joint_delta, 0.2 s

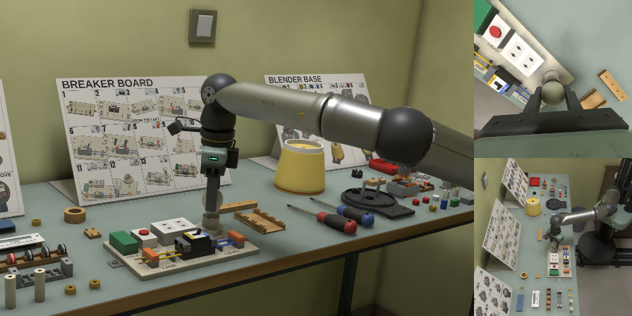R joints -26 70 -78 61 -113 -90 146, 701 -48 79, 0 -1 -100, 1 -100 1, 43. Torso joints 416. Camera 601 1122 500, 5 -96 -27, -99 -7 9

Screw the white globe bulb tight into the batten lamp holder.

R500500500500500500500522
